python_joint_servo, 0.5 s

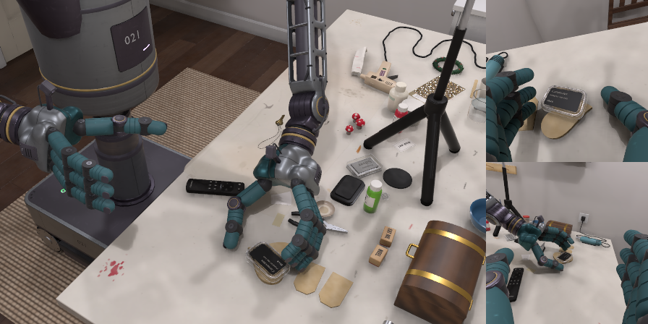R joints 87 60 15 132 92 69 -130, 490 -388 230, 97 24 -7, 25 -96 15, 202, tips 0 -119 232, 37 116 235, 0 116 235, -37 116 235. L joints 7 93 19 67 -118 -30 107, 769 -320 47, 16 -89 -43, -97 -6 -24, 125, tips 0 81 231, 37 -72 234, 0 -72 234, -37 -77 235. Torso joints 203. Camera 1062 -889 890, -38 63 -68, 85 52 0
right.servo_j([1.526, 1.049, 0.262, 2.302, 1.612, 1.197, -2.264])
right.gripper.move(0.202)
right.move_thumb(0.000, -0.119, 0.232)
right.move_index(0.037, 0.116, 0.235)
right.move_middle(0.000, 0.116, 0.235)
right.move_ring(-0.037, 0.116, 0.235)
left.servo_j([0.124, 1.624, 0.328, 1.171, -2.066, -0.524, 1.867])
left.gripper.move(0.125)
left.move_thumb(0.000, 0.081, 0.231)
left.move_index(0.037, -0.072, 0.234)
left.move_middle(0.000, -0.072, 0.234)
left.move_ring(-0.037, -0.077, 0.235)
torso.move(0.203)

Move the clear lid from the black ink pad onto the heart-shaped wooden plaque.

right.servo_j([1.526, 1.047, 0.262, 2.303, 1.613, 1.197, -2.264])
left.servo_j([0.189, 1.443, 0.352, 1.389, -2.056, -0.493, 1.843])
left.gripper.move(0.121)
left.move_thumb(0.000, 0.076, 0.232)
left.move_index(0.037, -0.073, 0.234)
left.move_middle(0.000, -0.073, 0.234)
left.move_ring(-0.037, -0.074, 0.235)
